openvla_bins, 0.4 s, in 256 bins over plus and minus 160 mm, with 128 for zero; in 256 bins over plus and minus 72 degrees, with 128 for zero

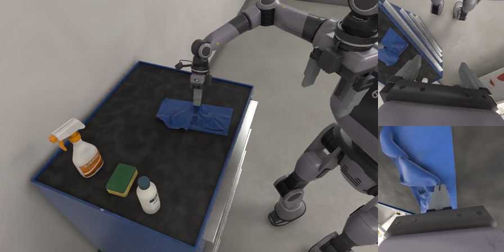R 33 -96 1006, -6 87 49, 24 -46 85, 2. L 293 -67 537, 3 66 75, 39 68 -62, 94. Camera 1595, -3 -66 -75

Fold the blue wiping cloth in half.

130 128 140 128 128 128 37 128 128 128 128 128 128 255
